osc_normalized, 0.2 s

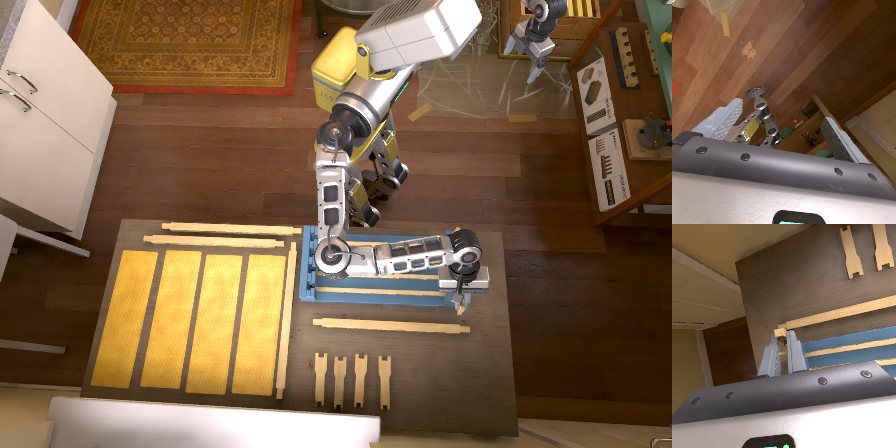R 521 -370 236, 37 -32 -87, -85 -50 -17, 10. L 329 360 251, 0 0 -100, 87 -50 0, 110. Base. Camera 378 -642 1293, -22 25 -94, 83 55 -5

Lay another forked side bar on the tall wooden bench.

[0.062, -0.270, -0.064, 0.096, -0.180, -0.002, 1.00, 0.000, 0.000, 0.000, 0.000, 0.000, 0.000, -1.00, 0.000, 0.000, 0.000]
